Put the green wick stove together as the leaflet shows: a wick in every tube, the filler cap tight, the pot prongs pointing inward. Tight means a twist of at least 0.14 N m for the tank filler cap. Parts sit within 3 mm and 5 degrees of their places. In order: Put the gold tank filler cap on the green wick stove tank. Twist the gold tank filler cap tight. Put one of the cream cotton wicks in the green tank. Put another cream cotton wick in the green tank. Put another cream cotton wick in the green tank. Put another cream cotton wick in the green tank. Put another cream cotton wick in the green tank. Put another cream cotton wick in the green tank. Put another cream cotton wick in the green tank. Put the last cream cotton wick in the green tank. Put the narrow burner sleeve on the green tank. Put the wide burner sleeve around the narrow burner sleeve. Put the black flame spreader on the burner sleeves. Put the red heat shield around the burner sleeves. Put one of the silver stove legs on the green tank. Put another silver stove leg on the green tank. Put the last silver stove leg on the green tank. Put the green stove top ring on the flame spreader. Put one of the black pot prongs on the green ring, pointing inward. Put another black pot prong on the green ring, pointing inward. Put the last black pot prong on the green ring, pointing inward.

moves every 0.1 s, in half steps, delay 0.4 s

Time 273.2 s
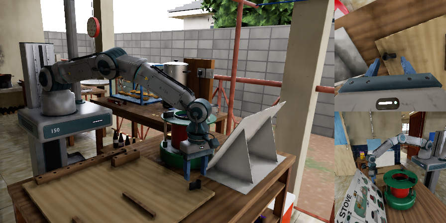C515 R527608430500600500416500446060e452514462

hold
R500498500500500500481
hold
hold
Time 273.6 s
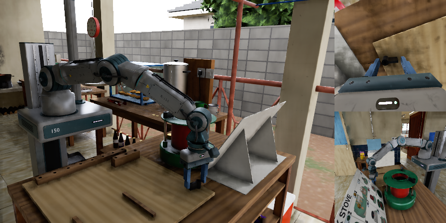C515 R527613430500600500416500445060e453519462

hold
R500496500500500500494
R500476500
R500454500
R498446500
R498454500
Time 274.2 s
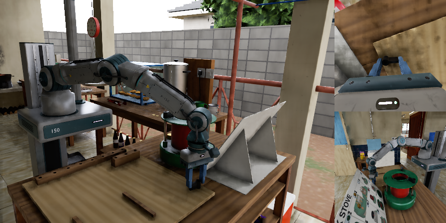C515 R527613430500600500417500445046e453519462

R500472500
hold
hold
hold
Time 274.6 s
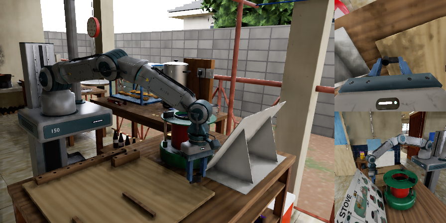C515 R527605430500600499417500445046e452514462

R502478510500512500500
R505458519500524500500
R506444527500530500500e492462511
R505442530500534500500e494460515
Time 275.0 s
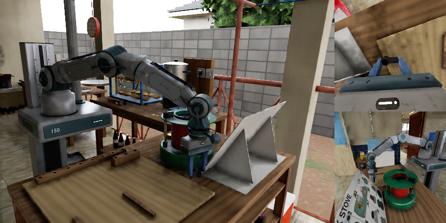C515 R527602430500600500417500445046e452512462

R507438531500536500500
R510440539502536500500
R510444541500536500500
R508448541500536500500
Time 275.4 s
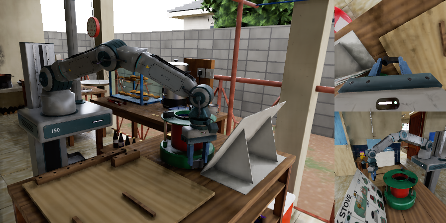C515 R528593435500600500408500461046e451506464

R509450547500536500500
R512450551500536500500
R513454555500536500500
R511458555500534500500
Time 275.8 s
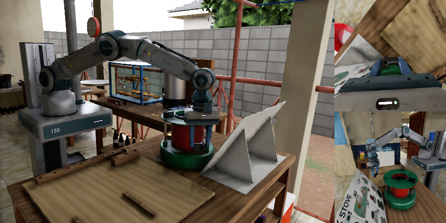C515 R531580443500600500401500487046e451498470

R513460555500534500500
R515462556500536500500
R515466558500536500500
R513468561500536500500
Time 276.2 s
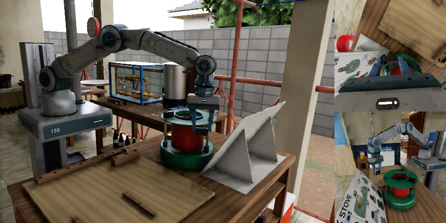C515 R533570454500600500401500515046e451491477

R513468561500536500500
R513468561502534500500
R513470561500532500500
R513474557500528500500
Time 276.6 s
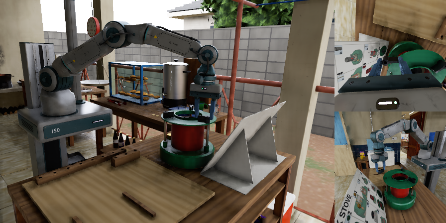C515 R537563467500600499409500541046e452488485

R508486541500516500500
R503496522
R501500508
hold
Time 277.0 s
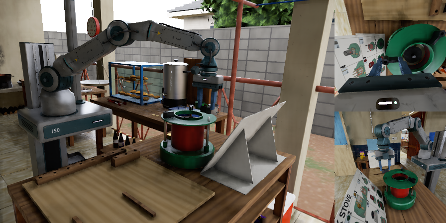C515 R540556480500600500422500562046e453486493

hold
hold
hold
R500512500
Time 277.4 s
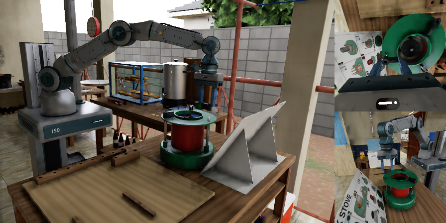C515 R541555485500600500425500566046e454486497

R500526500
R500532500
R500528500
R500528500
R502526498
R500516498
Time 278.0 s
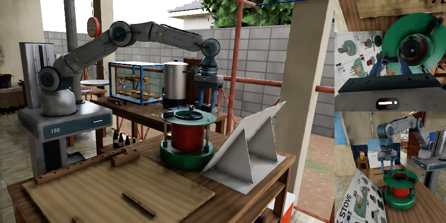C515 R541558485500600500425500566046e455487497

hold
hold
hold
hold
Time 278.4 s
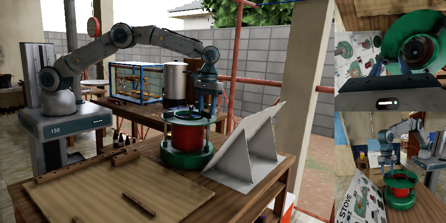C515 R541564484500600500425500566046e456488496

R500510500
R500518500
R500514500
R500504500500500500514
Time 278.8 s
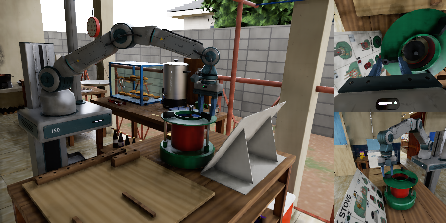C515 R541565484500600500425500566046e456488496

R500504500500500500509
R500502500
hold
hold
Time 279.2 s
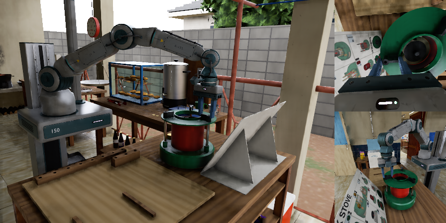C515 R541567484500600500425500566046e456489496

hold
R500472500
R498442500
R484420502
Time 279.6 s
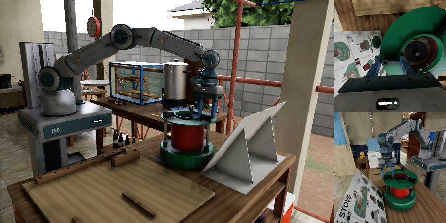C515 R541567484500600500425500566055e456489496

R468416505e463444498
R445426509
R429444509
R435462510
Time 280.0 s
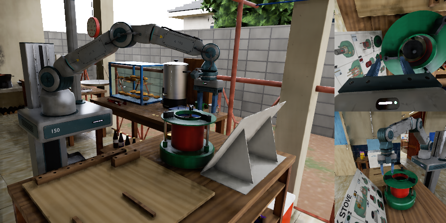C515 R541559484500600500425500566055e455487497

R453476507
R476490502
hold
R500500500
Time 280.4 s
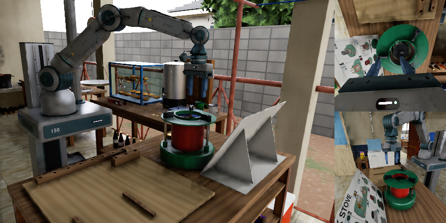C515 R528545487500600500425500566055e444472497

hold
hold
hold
hold
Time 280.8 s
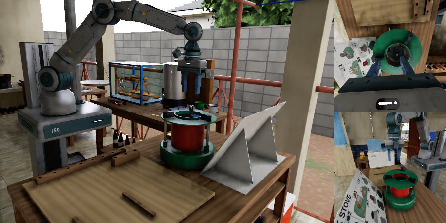C515 R524543487500600500425500566055e438466498

hold
hold
hold
hold
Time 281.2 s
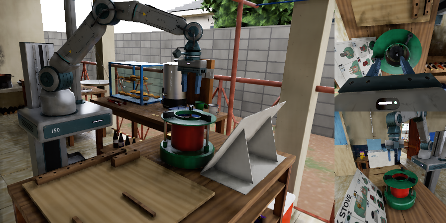C515 R524543487500600500425500566055e439466498

hold
hold
hold
hold
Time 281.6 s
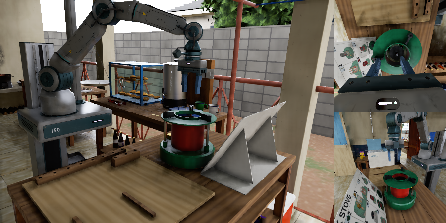C515 R524543487500600500425500566055e439466498

done
